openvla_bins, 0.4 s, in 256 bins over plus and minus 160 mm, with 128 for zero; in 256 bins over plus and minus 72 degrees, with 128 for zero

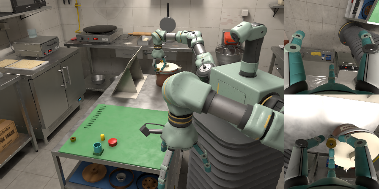R 116 -194 1704, 3 89 46, 59 -39 71, 43, tips 0 -30 147, 26 14 146, -26 15 147. L 99 199 642, 3 89 46, -39 -42 82, 142, tips 0 82 147, 71 -41 147, -71 -41 147. Base. Camera 779, -3 -89 -46

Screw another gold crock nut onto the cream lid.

128 128 128 127 94 110 19 128 139 128 118 123 128 138 123 128 128 128 128 128 128 128 255 128 128 128 128 128 128 128 128 128 128 128 128
